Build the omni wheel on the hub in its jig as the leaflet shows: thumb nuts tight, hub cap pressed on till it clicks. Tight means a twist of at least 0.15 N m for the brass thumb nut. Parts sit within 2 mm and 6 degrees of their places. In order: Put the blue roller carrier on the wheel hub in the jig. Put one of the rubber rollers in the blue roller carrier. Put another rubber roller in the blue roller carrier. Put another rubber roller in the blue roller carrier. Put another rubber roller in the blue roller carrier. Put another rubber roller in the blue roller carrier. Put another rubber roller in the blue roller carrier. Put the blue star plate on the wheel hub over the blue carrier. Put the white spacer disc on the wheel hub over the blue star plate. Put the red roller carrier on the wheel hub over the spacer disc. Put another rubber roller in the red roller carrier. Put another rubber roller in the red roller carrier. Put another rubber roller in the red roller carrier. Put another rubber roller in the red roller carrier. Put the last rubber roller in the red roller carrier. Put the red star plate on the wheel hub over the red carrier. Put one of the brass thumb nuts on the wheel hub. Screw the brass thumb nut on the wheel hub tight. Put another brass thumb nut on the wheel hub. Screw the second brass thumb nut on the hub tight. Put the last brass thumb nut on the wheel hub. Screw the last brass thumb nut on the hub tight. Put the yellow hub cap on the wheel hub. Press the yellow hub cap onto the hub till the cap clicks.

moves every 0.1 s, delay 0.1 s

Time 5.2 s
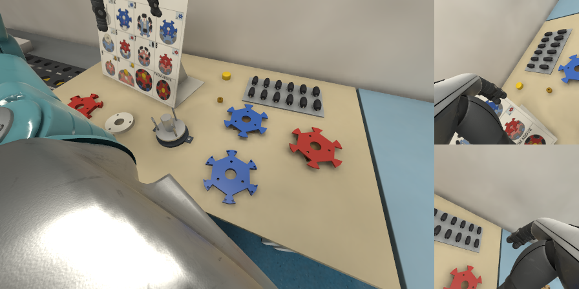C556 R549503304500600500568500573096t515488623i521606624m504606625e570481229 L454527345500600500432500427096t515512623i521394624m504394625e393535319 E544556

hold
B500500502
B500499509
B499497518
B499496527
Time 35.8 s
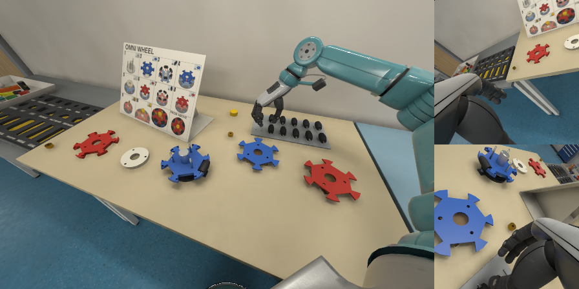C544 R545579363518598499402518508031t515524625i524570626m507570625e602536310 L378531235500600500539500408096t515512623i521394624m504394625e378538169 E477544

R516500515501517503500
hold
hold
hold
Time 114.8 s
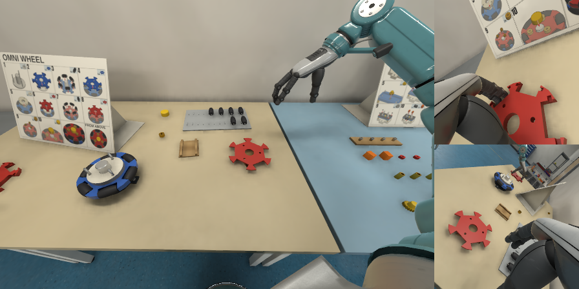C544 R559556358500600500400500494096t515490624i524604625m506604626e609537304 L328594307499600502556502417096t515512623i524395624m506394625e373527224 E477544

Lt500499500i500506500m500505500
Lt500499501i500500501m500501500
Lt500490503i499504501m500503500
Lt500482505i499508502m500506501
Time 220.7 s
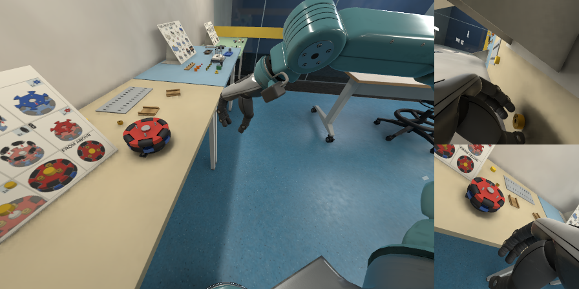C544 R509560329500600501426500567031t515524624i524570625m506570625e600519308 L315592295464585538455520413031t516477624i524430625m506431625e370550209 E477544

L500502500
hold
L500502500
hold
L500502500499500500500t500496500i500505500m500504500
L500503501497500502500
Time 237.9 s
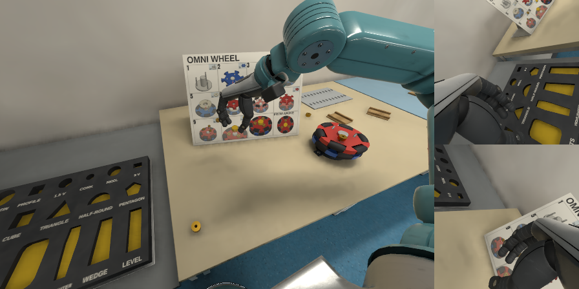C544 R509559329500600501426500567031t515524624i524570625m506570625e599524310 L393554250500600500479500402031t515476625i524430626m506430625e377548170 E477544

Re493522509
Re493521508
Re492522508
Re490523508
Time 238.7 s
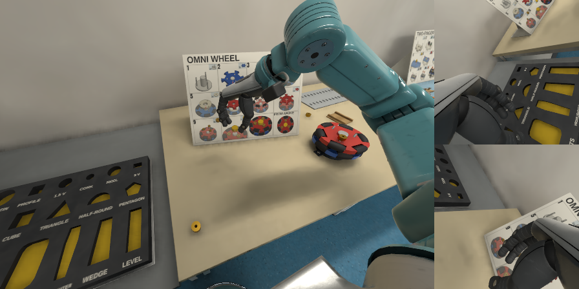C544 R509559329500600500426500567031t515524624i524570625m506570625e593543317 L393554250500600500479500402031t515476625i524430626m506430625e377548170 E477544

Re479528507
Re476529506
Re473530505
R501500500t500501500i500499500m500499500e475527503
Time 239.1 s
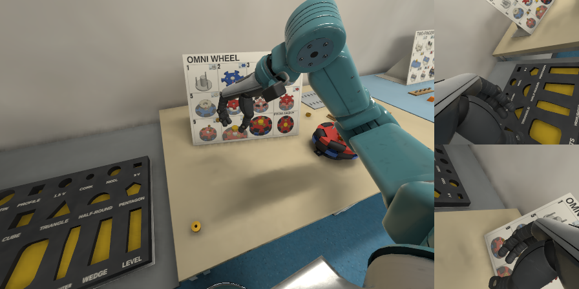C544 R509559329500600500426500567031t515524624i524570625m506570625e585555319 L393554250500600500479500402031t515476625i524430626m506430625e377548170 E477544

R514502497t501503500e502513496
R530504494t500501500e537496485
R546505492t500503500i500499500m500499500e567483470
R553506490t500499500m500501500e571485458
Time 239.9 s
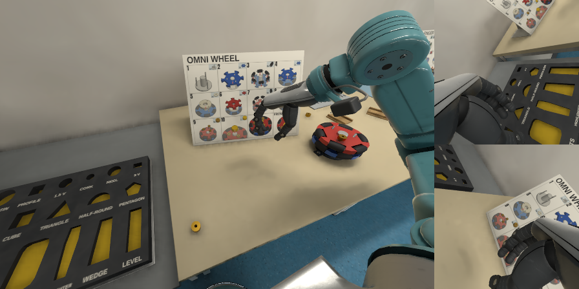C544 R533562325500600501426499567029t515525624i524568625m506569625e609556302 L393555250500600500479500402031t515476625i524430626m506430625e377548170 E477544

R520502497e528479468
R519502496e521486472
R522502497500494500500e505519485
R532504498500484500500
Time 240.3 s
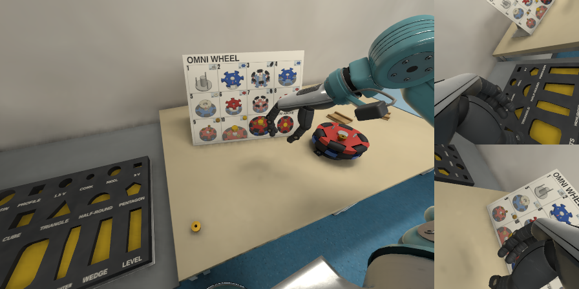C544 R541563324500600501425500566029t515525624i524568625m506569625e619550291 L393554250500600500479500402031t515476625i524430626m506430625e377548170 E477544

R539505500500475500500
R536505500500469500500m500499500e496528490
R530504502500466499500e506500490
R526503504500464499500e510486493
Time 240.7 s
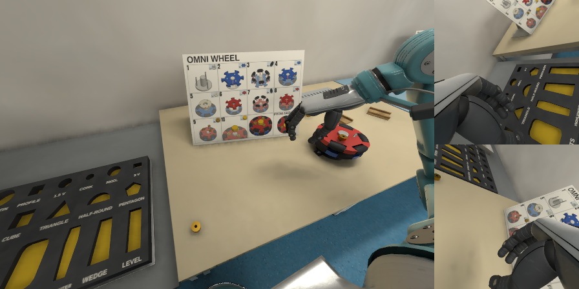C544 R555565323499600501406498535029t515525624i524568625m506569625e616569287 L393554250500600500479500402031t515476625i524430626m506430625e377548170 E477544

R524503505499464500500e510475497
R523503506500465500500e509473499
R522503507500465500500e506470504
R521502508500465500500
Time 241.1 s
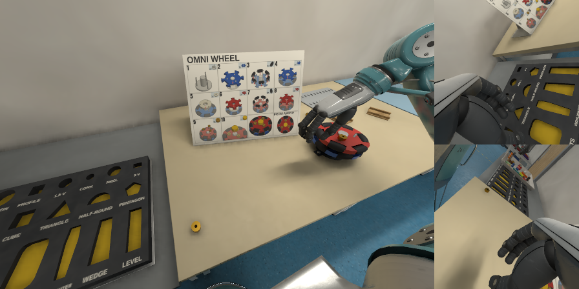C544 R565566326498600500401498484029t515525624i524568625m506569625e620561285 L393554250500600500479500402031t515476625i524430626m506430625e377548170 E477544

R520502508500465500500
R521502507500465500500e504424499
R522502507500466500500e494418502
R520503508501466500500e483435512
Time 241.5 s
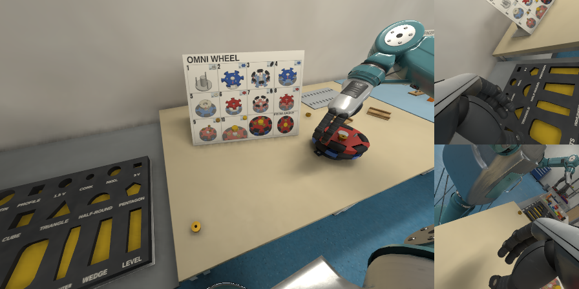C544 R574567329498600498421497439029t515525624i524568625m506569625e622539286 L393554250500600500479500402031t515476625i524430626m506430625e377548170 E477544

R520503509501465500500e479459518
R521502510500464500500e479474519
R523502509500464500500e482485518
R524503510500464500500e481482515
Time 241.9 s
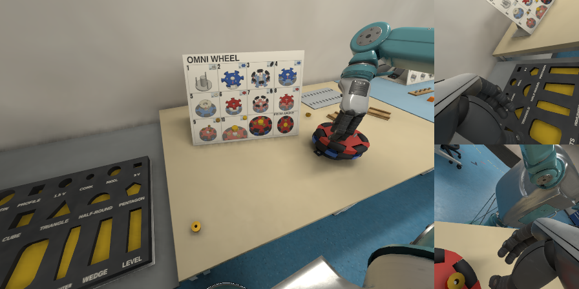C544 R583568332499600497460496408029t515525624i524568625m506569625e615519292 L393554250500600500479500402031t515476625i524430626m506430625e377548170 E477544

R526504510500466500500e481478510
R525504509500471499500e483480508
R520503507501479499500e490488504
R511502504501489500500
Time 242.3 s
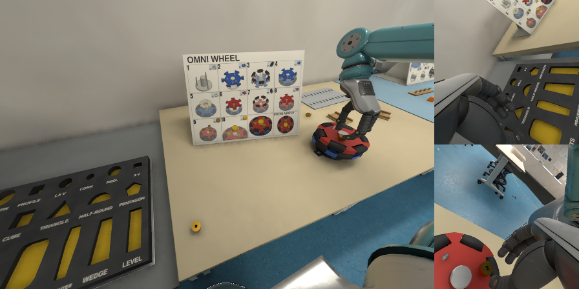C544 R593570336500600496504496400029t515525624i524568625m506569625e607512297 L393554250500600500479500402031t515476625i524430626m506430625e377548170 E477544

hold
hold
hold
R501504500500500499500
R501508500
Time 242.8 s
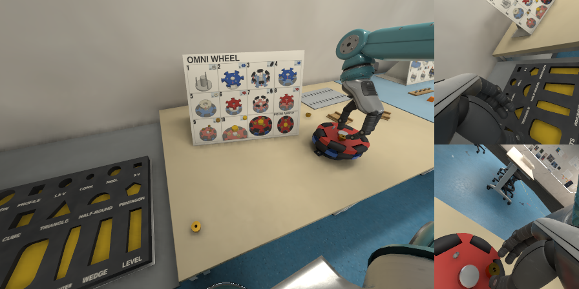C544 R595570337500600497509497401029t515525624i524568625m506569625e606511297 L393554250500600500479500402031t515476625i524430626m506430625e377548170 E477544

R500510500
R500509500
R500507500
R500505500
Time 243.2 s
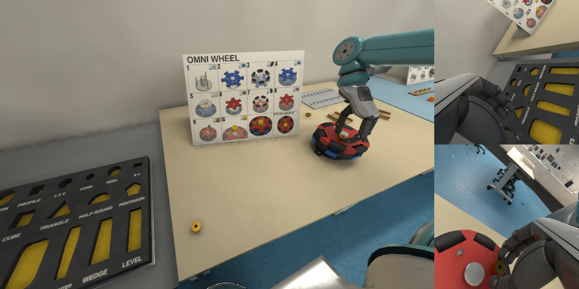C544 R595573337501600496510496401029t515525624i524568625m506569625e607512298 L393554250500600500479500402031t515476625i524430626m506430625e377548170 E477544

R500503500
hold
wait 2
Rt500504500i500496500m500495500
hold
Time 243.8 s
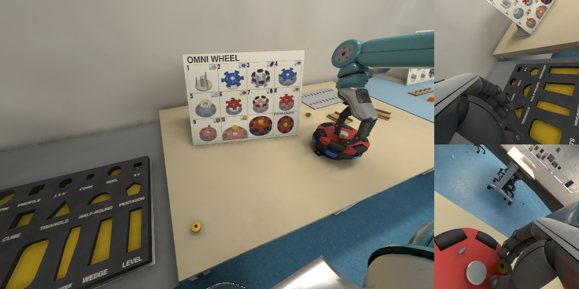C544 R595575337501600496510496401029t515525624i524568625m506569625e607513298 L393554250500600500479500402031t515476625i524430626m506430625e377548170 E477544

Ri500496500m500495500
Rt500503500i500496500m500495500
Rt500503500i500496500
Rt500503500i500496500
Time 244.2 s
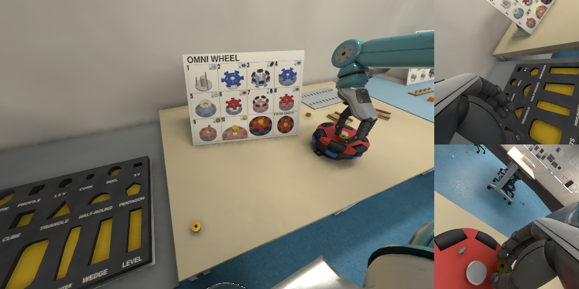C544 R595575337501600496510496401019t515529624i524564625m506563625e607513298 L393554250500600500479500402031t515476625i524430626m506430625e377548170 E477544

R500500500t500503500i500501500m500501500
Rt500501499i499498499m500498499
Rt500506498i499496498m500495498
Rt501510497i499493498m500493497
R500500500500512500500t501511497
R501501500501534500500
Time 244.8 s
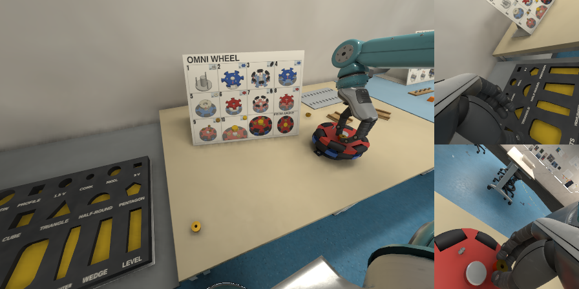C544 R595575337501600496510496401014t515532624i524562625m506560625e607513298 L393554250500600500479500402031t515476625i524430626m506430625e377548170 E477544

R501501500501551500500e515510489
R501501500500556500500
R501500500500554500500e524514475
R501500500500549500500
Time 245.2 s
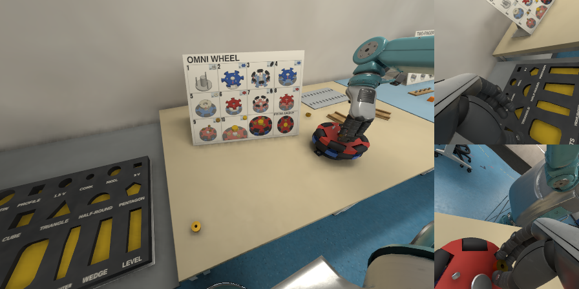C544 R595575337499600497450497413014t515532624i524561625m507560625e613516294 L393554250500600500479500402031t515476625i524430626m506430625e378548170 E477544

R500501500500546500500e520504468
R500501500500547500500e513487464
R500500499501550500500
R501500499501552500500e509481453
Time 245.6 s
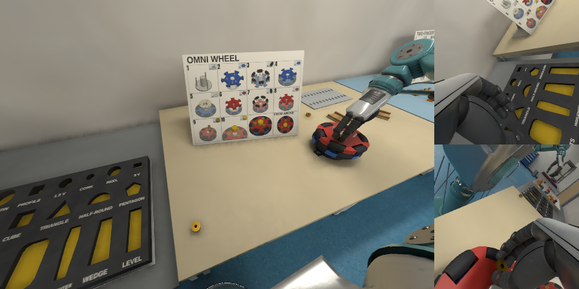C544 R595575337498600499406498465014t515532624i524561625m507560625e621517281 L393554250500600500479500402031t515476625i524430626m506430625e377548170 E477544

R501500499500555501500e510490448
R501501499500556501500e508495447
R500501499501557500500e503493450
R500500499501556499500e493479459
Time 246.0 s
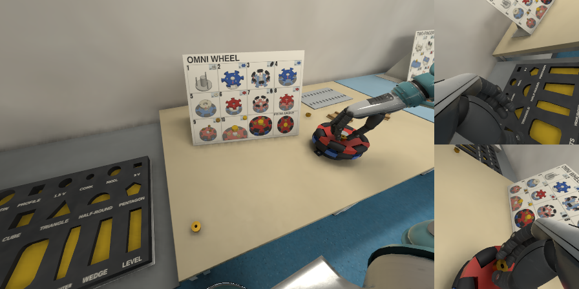C544 R595575337497600501409497541014t515532624i524561625m507560625e624512261 L393554250500600500479500402031t515476625i524430626m506430625e377548170 E477544

R500500499501555500500
R500500499501543500500
R499500499501527500500
R499500500500517500500
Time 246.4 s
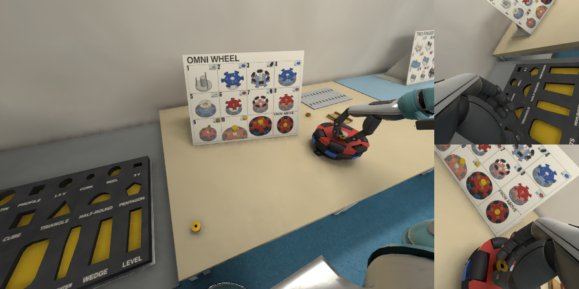C544 R595575336499600503456497590014t515532623i524561625m507560625e616497250 L393555250500600500479500402031t515476625i524430626m506430625e377548170 E477544

R500500500500513499500e478477510
R500500500499512499500t502506499i499496499m500496499e480482509
R499500500500512500500e485487506
R499501499500513500500e493494502
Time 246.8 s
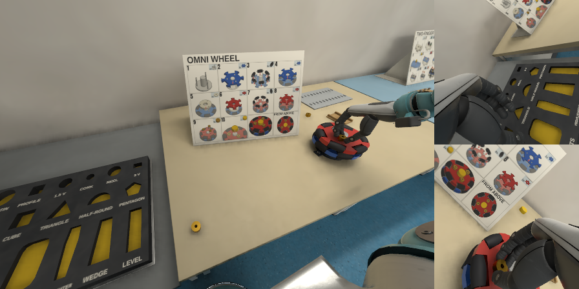C544 R595575336500600503482497598014t515532624i524561625m507561625e607486253 L393555250500600500479500402031t515476625i524430626m506430625e378548170 E477544

R499501499500513500500t502507498e499499499
R499501499499515500500t502508498i499495499m499495498e501501500
R499501499499521500500t503509497e511510497
R500501500500528500500t503510497i499494498m499494497e520519498
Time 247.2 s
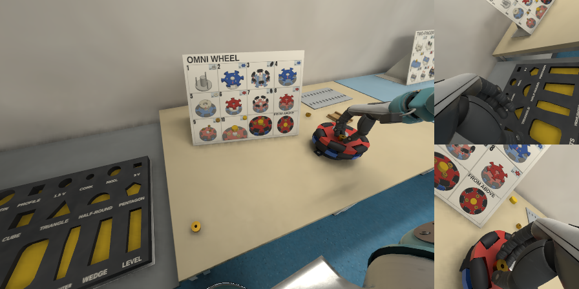C544 R595575336501600503501497600014t515532624i524561625m507561625e605484253 L393554250500600500479500402031t515476625i524430626m506430625e377548170 E477544

R500500501501532500500
R499500501501538500500i499493498m500494498
R499500501500546500500t501510497m500495498e503508535
R499500501500553500500e509520546
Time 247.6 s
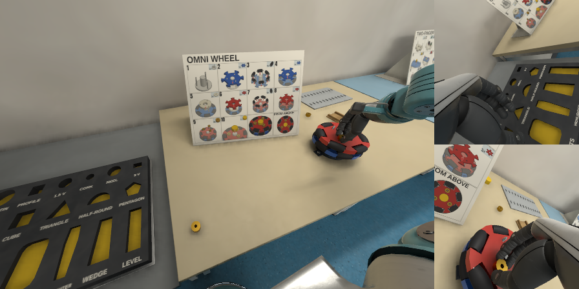C544 R595575336502600503544496590013t516532624i524561625m506560625e610489256 L393554250500600500479500402031t515476625i524430626m506430625e377548170 E477544

R500500501500556500500
R500500501500557500500
R500500501500558499500
R500500500500558500500
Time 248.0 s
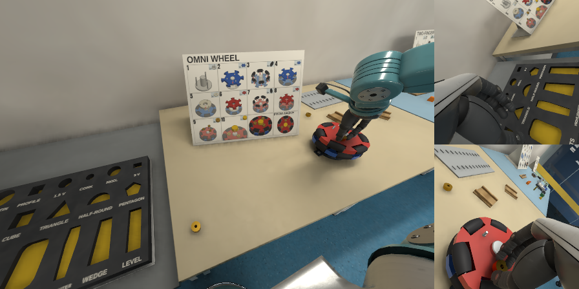C544 R595575337503600502594496533013t516532624i524560625m506560625e609495276 L393554250500600500479500402031t515476625i524430626m506430625e377548170 E477544

R500500500500557500500e475502538
R500500500500552500500e474499530
R500500501499542500500
R500500501500528501500
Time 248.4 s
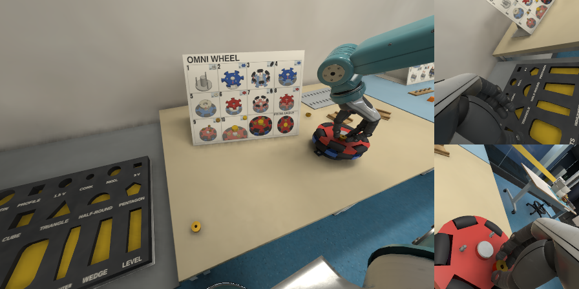C544 R595575337504600499590496456013t516532624i524560625m506559625e599495291 L393554250500600500479500402031t515476625i524430626m506430625e377548170 E477544

R500500500500513501500
hold
hold
Rt501509498i499496499m500497499
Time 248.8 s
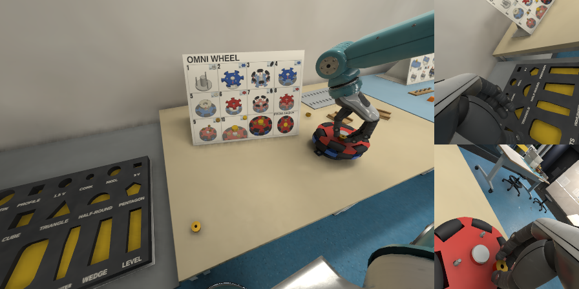C544 R595575337503600498576496435013t515532624i524560625m506560625e597496295 L393554250500600500479500402031t515476625i524430626m506430625e377548170 E477544

R499499500499497500500t500503499i500498499m500499499
R499497500499478500500t500499500i500501500m500501500
R500496499500458501500i500501500m500501500
R500496499500447501500t500498500i500502500m500502500
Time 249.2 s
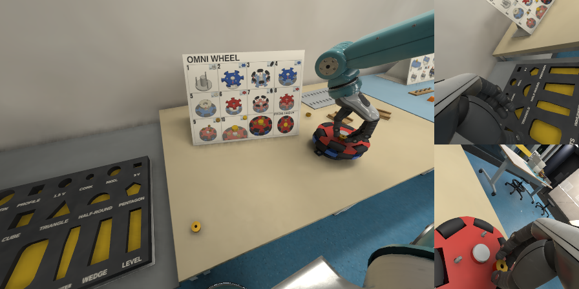C544 R595575337503600497579496439014t516532624i525561625m506560625e597496293 L393554250500600500479500402031t515476625i524430626m506430625e377548170 E477544

R500498499500445500500t500498500i500502500m500502500e523496465
R500500500500445500500t500496500i500504500m500504500
R500500499500445501500e527503453
R500500499500445500500t500498500i500504500m500504500
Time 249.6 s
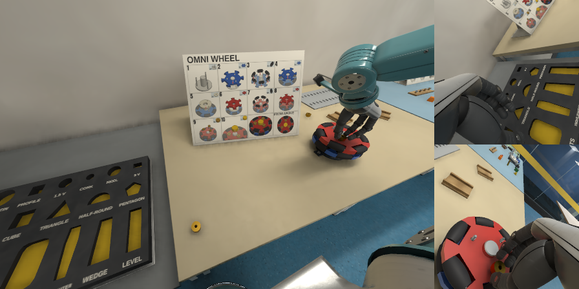C544 R595574337504600500598496519020t515528624i525564625m506563625e607494279 L393554250500600500479500402031t515476625i524430626m506430625e378548170 E477544

R500500499500445500500
R500500500500445500500i499502500m501502500e515506446
R501500500500446501500
R501500499500453501500
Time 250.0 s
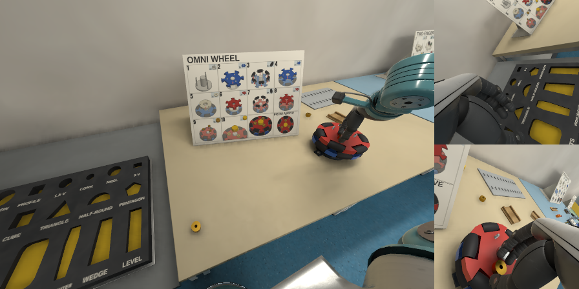C544 R595574336502600502563497577026t515526624i524567625m506567625e616497258 L393555250500600500479500402031t515476625i524430626m506430625e377548170 E477544

R501499500501462500500
R502498501501466500500e510516485
R502499501500467500500e523539487
R502500501500465500500e529558492
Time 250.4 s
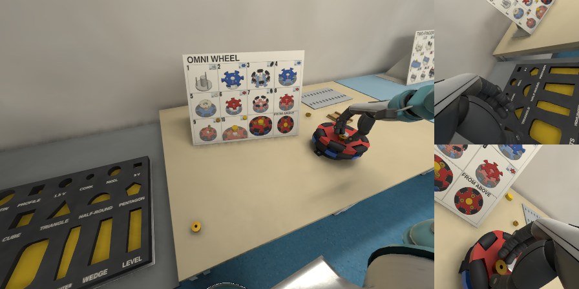C544 R595574336500600503499497600027t515526624i524568625m507568625e619500247 L393554250500600500479500402031t515476625i524430626m506430625e378548170 E477544

R500501500500464500500e524557501
R499500500500460500500
R500499500500454499500
R500500501500449500500
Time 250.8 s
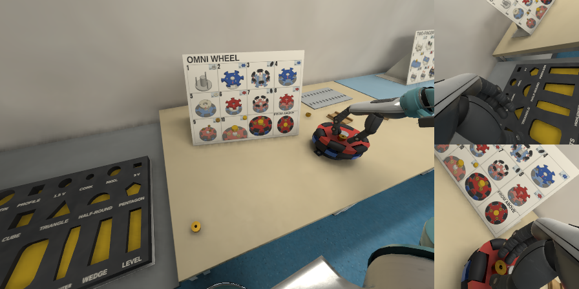C544 R595574336498600503457497590027t515526624i524568625m507568625e628522246 L393554250500600500479500402031t515476625i524430626m506430625e377548170 E477544

R500500501500446500500
R500500501500445500500
R501500501500445499500
R501501501499444499500
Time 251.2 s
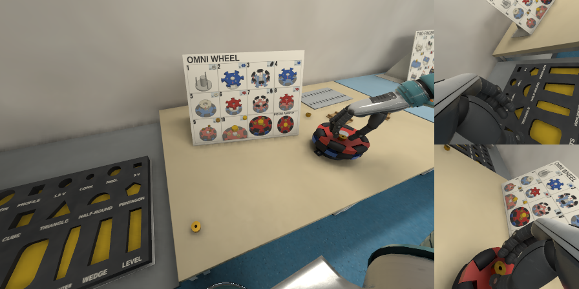C544 R595574337496600501404496529027t515526624i524568625m507568625e630533263 L393554250500600500479500402031t515476625i524430626m506430625e377548170 E477544

R500501501499444499500
R500501501499453499500
R500502500499470499500
R501503499500484498500
